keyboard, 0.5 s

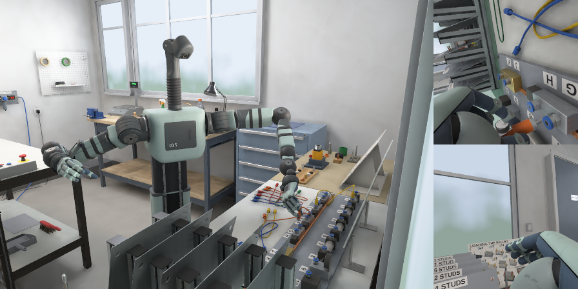R -389 310 853, 89 41 -22, -1 -45 -89, 81, tips 13 -10 103, 18 89 104, 3 90 105, -11 90 102. L 307 535 1031, 51 69 -52, 71 0 70, 3, tips 18 -27 104, 20 -48 105, 6 -38 53, -8 -36 46. Base. Camera 632, 0 25 97, 100 1 0

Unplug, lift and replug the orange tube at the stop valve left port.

L> d3 f2 s1 k2 x3
